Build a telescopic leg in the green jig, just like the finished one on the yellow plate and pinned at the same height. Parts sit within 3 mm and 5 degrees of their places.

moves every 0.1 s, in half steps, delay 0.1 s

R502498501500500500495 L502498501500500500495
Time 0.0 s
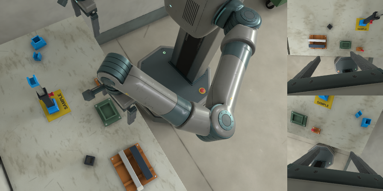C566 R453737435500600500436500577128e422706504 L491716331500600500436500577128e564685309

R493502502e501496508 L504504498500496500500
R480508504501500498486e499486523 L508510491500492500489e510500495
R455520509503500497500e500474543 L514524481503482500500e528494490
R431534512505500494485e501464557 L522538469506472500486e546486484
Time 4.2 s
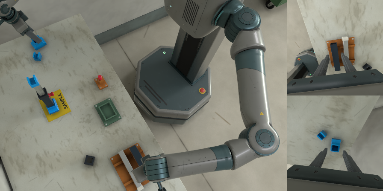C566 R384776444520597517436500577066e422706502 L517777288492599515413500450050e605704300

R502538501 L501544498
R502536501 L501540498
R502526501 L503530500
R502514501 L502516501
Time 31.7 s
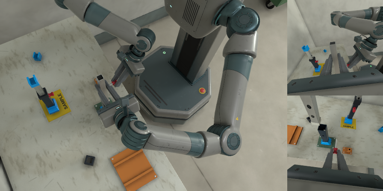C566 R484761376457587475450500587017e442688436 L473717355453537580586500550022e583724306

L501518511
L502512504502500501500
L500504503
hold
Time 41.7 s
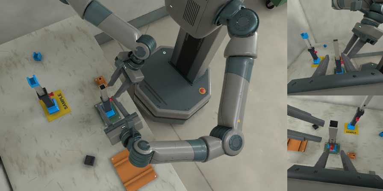C566 R481750367458588478455500589052e444676435 L477739341450540577583498555055e591733308

R421490609503516484500 L468554436484466476504
R414496603503518484500 L468556433483466474500
R407502592504518483500 L470558431481466476503
R398514578506518484500 L470558431481464476500
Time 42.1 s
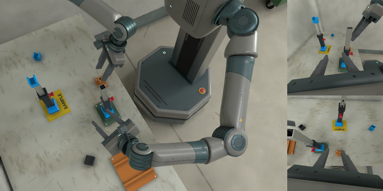C566 R465749385465592484464503593052e431677457 L471749329443555561569492572062e591728306

R392526570506518484503 L471558433481464476500
R390530563505516485500 L472558431481464476500
R389530560505516485500 L472556431480466475500
R388528556505516485500 L474556432480466475500
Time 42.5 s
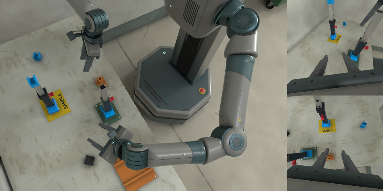C566 R446754396473596490474503597055e424683478 L465760316441570541551492586062e588725305

R388530553505516485500e485524585 L474554432481466476505
R389532552503516484500e488522575 L475556434481466476500e454480505
R389532549502518486504 L476556437483466477500e448482508
R390532550503518487500 L479556445483472480497e448488511
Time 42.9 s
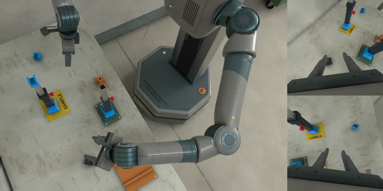C566 R425760406482598494485503599059e421687493 L460771304446582521531496595067e580721306

R392534552503516487500 L486554458486478485500
R392532555503516487497 L493546475492486491500
R393528556503516487500 L498534487495492496500
R392528555503516487500 L501520496
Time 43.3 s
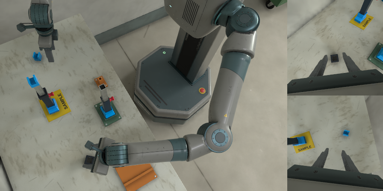C566 R405767415491600498495501600056e421692501 L458780298451586511520499598064e575722308

R396530550503516487500
R408534542502514489500 L502500501
R430538532502510491500
R460536518
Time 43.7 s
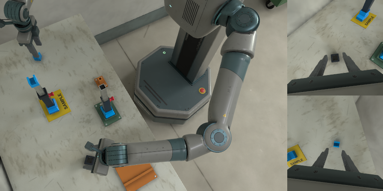C566 R388773423500600500504500600056e421696502 L458781298451587510520500598064e575722308

R483530507
R497518500
hold
hold
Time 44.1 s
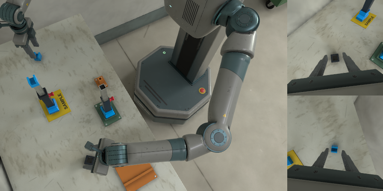C566 R386777424500600501505499600056e421698501 L458781298451586510520500598064e575722308

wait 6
R503496500 L503498500
hold
hold
hold
R501512498 L503506497
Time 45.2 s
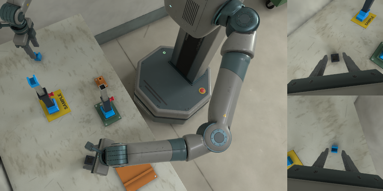C566 R386777424500600501505499600056e421698501 L458781297451586510520500598064e575722308

R500530497 L504516495
R501546496 L504528495
R501550496 L503534497
R501544498 L503530497498500499500
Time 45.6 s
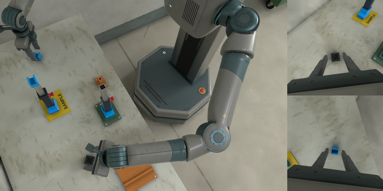C566 R386784423500600501505499600056e421702499 L458785297451586510520500598064e575725309

R502534501 L503520497
R500518503 L503510500
R502508501 L503504500
hold
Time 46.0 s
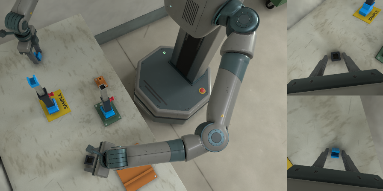C566 R385789423500600501505499600056e421704499 L458789296452587510520500598064e575726309

hold
R502498501500498500460 L502498501500500500460
R502498501500498500460 L502500501500500500460
R502500501500500500460 L502500501500500500460
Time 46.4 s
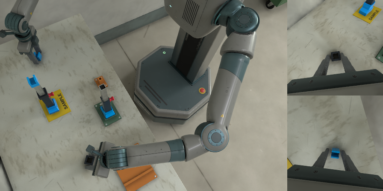C566 R385790423500600501504499600030e421704499 L458789296452587510520500598037e574726309

R502498501499500502470 L502500501500500500490
L502500501500500500490
L502500501500500500490
L501498498
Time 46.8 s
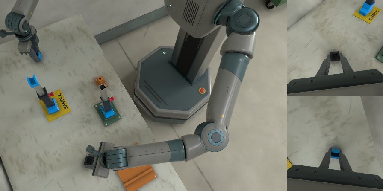C566 R385790423500600500504500600030e421704499 L458789296451587510520500598037e574726309

hold
R501496498 L500496500
R501482498 L502482501
R505466497 L503464503499502502500
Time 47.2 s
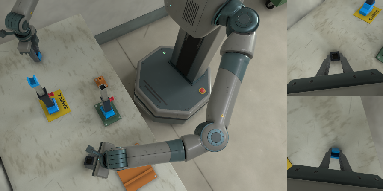C566 R385789423500600500504500600030e421704499 L458788296452587510520500598037e574726309

R522448490500496500500e498472493 L507436514499508502500
R545438481500492500500 L509416532500516500500
R570432468500488500500 L514398551500524500500
R585430463501486498500 L517390565501530498500e500450487
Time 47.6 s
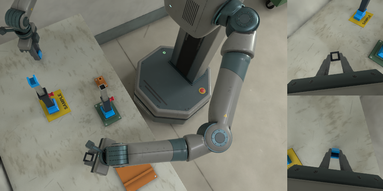C566 R392779420499600500500500600030e421698500 L460775301452587513528501596037e576720307

R593430456501484498500 L521384571501534498500e499446489
R595428455500484497500 L522380572501534498500e494444492
R596428453500484497500 L521382574501534498500e488448495
R595428455498484499500 L520384575500534500500e481450497
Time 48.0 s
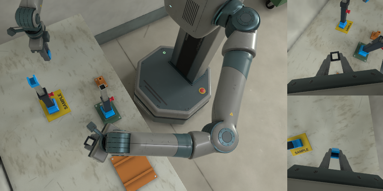C566 R408766411499600500490500600030e421692496 L463754313456587523547501588037e577710305

R597432455500482500500 L518388574500536500500e476452500
R595430455500482500500 L518388574501536498500e469450505
R595430455501482498500 L521390571501534498500e468450507
R595432455500484497500 L522390572501534498500e469450508
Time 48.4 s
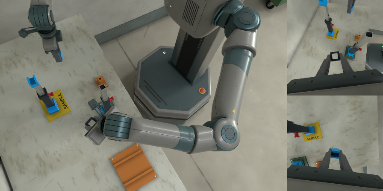C566 R425754403499600500479500598030e422685488 L466734326462587531565501576037e573701305

R597436455498484499500 L524394573500534500500e467448508
R602434453498484499500 L523396578500534500500
R602432453500482500500 L526418586500534500500
R599432453500482500500 L529448594501534498500
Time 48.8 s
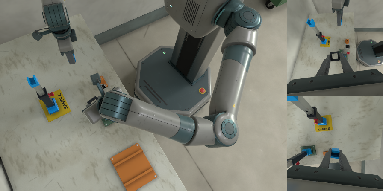C566 R443742394500600499469500595030e424678478 L470716340470587538579501561037e568692306

R596430453500484500500 L529482586501528498500
R596428453498484499500e532454430 L523504568501520498500
R596428456500484497500e535452429 L514520542e496514502
R592430458498484499500 L509524521500506500500
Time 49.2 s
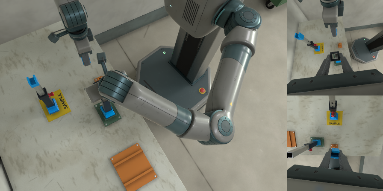C566 R460730385500600499459501591030e430670465 L475716352476587542587500549037e566693307

R580440463500486500500 L505516507
R567454471500488500500
R548466481500492500500
R532476488498494499500
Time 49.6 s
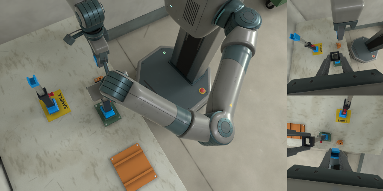C566 R473720379500600499452500588030e435664455 L475718353476587542588500548037e567694307

R517486496
L500498503
hold
hold
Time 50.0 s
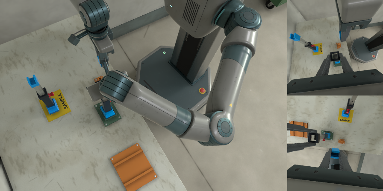C566 R475719378500600499451501587030e436663454 L475718353476587542587500548037e567694307

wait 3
R500500503
hold
hold
R500498503
hold
hold
R500498503
L500500506502500501500
L501502508
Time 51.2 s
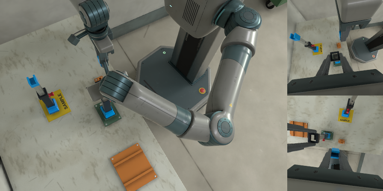C566 R474719378500600499451501587030e436663454 L475718353476587543587500548037e567694307

L501506508
L500508506
L500510503
L502510501
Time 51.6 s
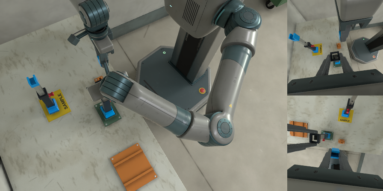C566 R474719378500600499451501587030e436663454 L475720354476587543587500548037e567695307

L502510501
L502510501
L502510501
L500510503
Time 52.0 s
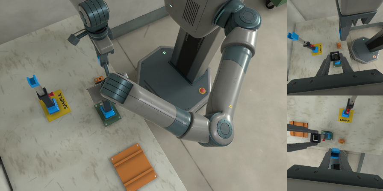C566 R474719378500600499451501587030e436663454 L475722354476587543587500548037e567696307

L502510504
L502510504
L502510501
L502510501
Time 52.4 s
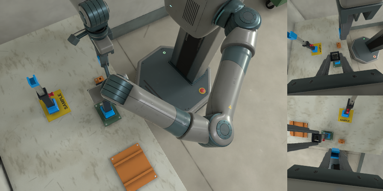C566 R474719378500600499451501587030e436663454 L475724354476587543587500548037e568698307

L500510503
L500508503
hold
hold
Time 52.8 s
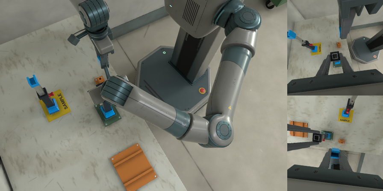C566 R474719378500600499451501587030e436663454 L475726354476587543587500548037e568699307

hold
L503510503
L502524501502498501500
L503542500
L503552500
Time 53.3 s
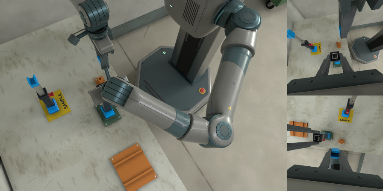C566 R474719378500600499451501587030e436663454 L475729354475587543587500549037e569702306

L503558503
L502560504503500500500
L502554501
L502544501e504522501
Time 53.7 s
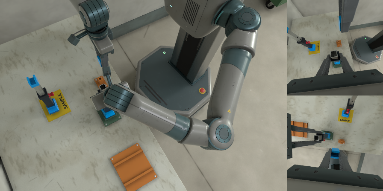C566 R474719378500600499451501587030e436663454 L475739353475586544587500549037e571709306

L502532501
L502522501
L502516501
L502514501
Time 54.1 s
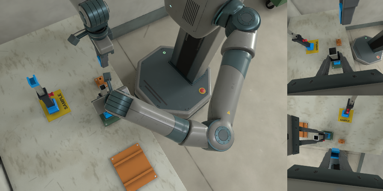C566 R474719378500600499451501587030e436663454 L475745353475586545587500549037e572711306

L500514503
L500516503
L500520503
L499520504
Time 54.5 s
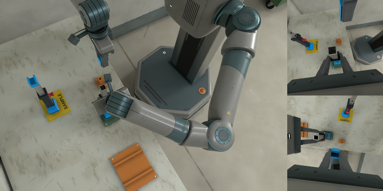C566 R475719378500600499451501587030e436663454 L475748353475586544587500549037e573712306

L500514503
L502512504
L502510504
hold
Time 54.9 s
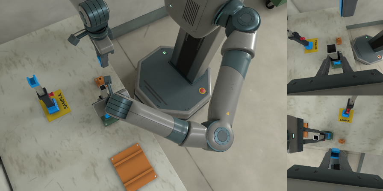C566 R475719378500600499451501587030e436663454 L475750353475586544587500549037e573713306

L500506503
L500500503
L502496504
L502492504
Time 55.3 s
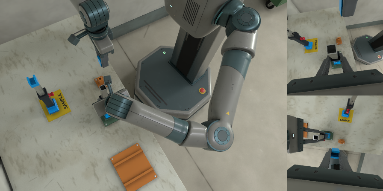C566 R474719378500600499451501587030e436663454 L475750353475586544587500549037e573713307

L502490504
hold
hold
L502496504
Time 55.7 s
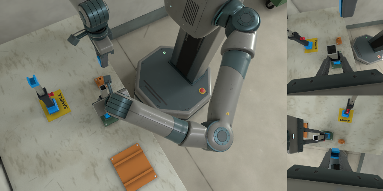C566 R474719378500600499451501587030e436663454 L475750353475586544587500549037e573713306

R502496504 L502502504
R500486503 L500502503
R502472501 L500500503502498501527
R503462487 L500498503
